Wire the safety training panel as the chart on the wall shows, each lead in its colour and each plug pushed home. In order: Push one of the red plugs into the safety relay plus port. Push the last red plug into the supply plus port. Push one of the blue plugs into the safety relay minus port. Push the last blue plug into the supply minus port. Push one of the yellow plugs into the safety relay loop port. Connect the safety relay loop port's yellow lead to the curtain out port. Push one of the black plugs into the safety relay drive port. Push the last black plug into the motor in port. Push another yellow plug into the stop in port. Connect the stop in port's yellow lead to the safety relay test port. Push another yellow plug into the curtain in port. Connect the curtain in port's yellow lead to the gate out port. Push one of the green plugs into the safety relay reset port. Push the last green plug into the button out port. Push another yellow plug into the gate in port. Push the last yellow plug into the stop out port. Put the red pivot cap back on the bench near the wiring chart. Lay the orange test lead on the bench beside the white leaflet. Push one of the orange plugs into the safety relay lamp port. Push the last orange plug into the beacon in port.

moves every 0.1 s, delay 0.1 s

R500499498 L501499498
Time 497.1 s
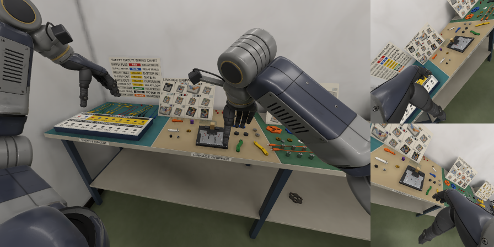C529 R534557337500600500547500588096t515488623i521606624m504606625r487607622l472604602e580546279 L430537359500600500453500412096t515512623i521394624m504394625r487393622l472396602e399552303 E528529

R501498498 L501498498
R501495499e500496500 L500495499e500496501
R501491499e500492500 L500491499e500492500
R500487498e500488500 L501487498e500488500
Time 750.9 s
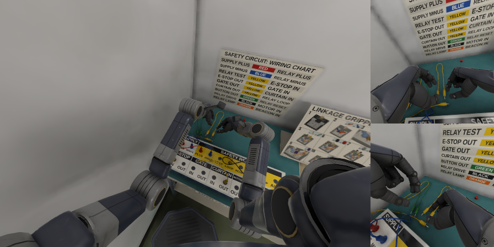C552 R545649357445583508519503598009t515530624i515563626m506544574r491540565l479539559e549635256 L530634363536593494483500402025t515473624i524434625m506433625r490460566l478461559e470615277 E489552

R490507497496506485500i500500499 L480510524501505506500
R489509497496506485500 L485510519502506507500
R488511498497506485500 L490507511502504506500
R488512498497506485500
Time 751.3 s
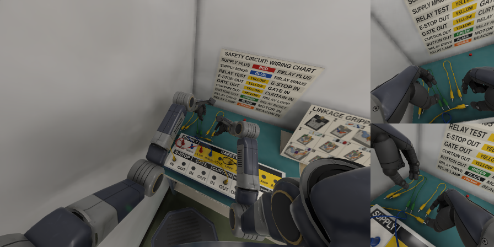C552 R541654356466594507529503596012t515528625i515565625m506544574r490540566l479539560e549635254 L522640373526596493475499403025t515473624i524434625m506433625r490460566l478461559e469610283 E489552

R489513497496506485500
R490514497496506485500
R492518498498505488500
R494522499499503493500
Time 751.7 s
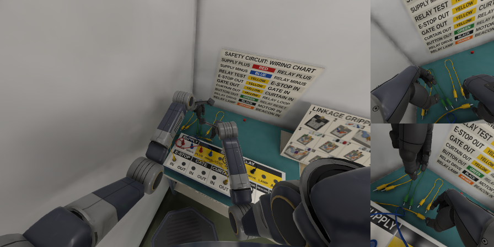C552 R538660355488599504538501592012t515528625i515565625m506544574r490540566l479539560e549635255 L522640373525597493474500403025t515473624i524434625m506433625r490460566l478461559e469610283 E489552

R496522498
R498517498
R499510498
R499504499
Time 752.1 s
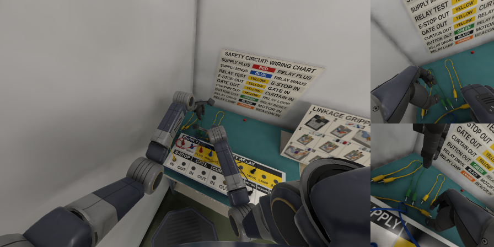C552 R537669355492600503540500592012t515528625i515565625m506544574r490540566l479539560e549635253 L522640373525597493474500403025t515473624i524434625m506433625r490460566l478461559e469610283 E489552

L499499499
hold
hold
R501503498500499500500
R503510498500498500500
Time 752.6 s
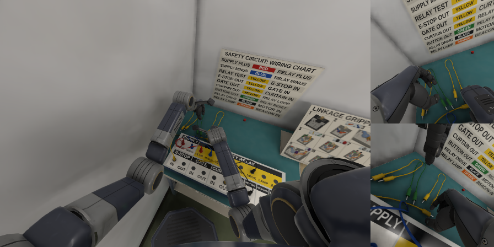C552 R537670355492600504540500592012t515528625i515565625m506544574r490540566l479539560e550635253 L522640373525597493474500403025t515473624i524434625m506433625r490460566l478461559e469610283 E489552

R502513498
R500511498t500503500i500499500
R500507498t500506500i500495500
hold
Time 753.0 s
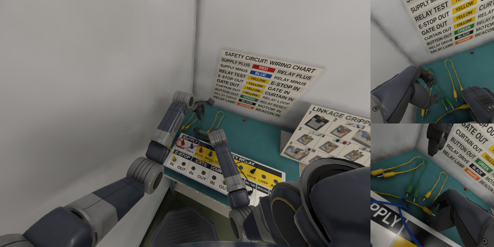C552 R537674355492600503538500592009t515530624i515565625m506544574r490540566l479539560e549635252 L522640373525597493474500403025t515473624i524434625m506433625r490460566l478461559e469610283 E489552

R500504498t500506500i500495500
Rt500507499i501495500
Rt500507499i501495500
Rt500508499i500494500
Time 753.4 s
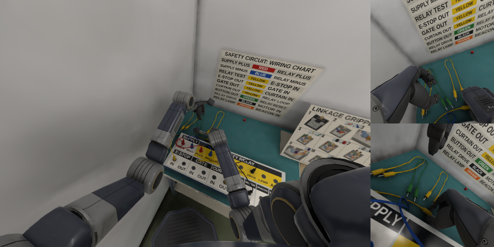C552 R538674355491600504538500592004t515532625i516559626m506544574r490540566l479539560e550635253 L522640374525597493474500403025t515473624i524434625m506433625r490460566l478461559e469610284 E489552

Rt500506499i500497499
R500505498t501510497i501493497m500500498r500501498l500500498
Rt501512496i501492496m500500497r500500497l501500497
Rt502513496i502490497m500500497
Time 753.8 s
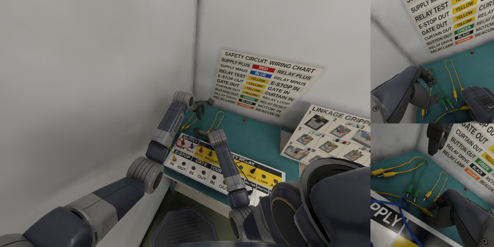C552 R537674355491600504538500592002t515533625i516557626m506544574r490540566l479539559e550635253 L522640374525597493474500403025t515473624i524434625m506433625r490460566l478461559e469610284 E489552

Rm500500497r500500497l501501497
R501504499m500500497r500500497
R501498499500500500500m500500497l500500498
R502489498501500502500m500500497r500500497l500500498
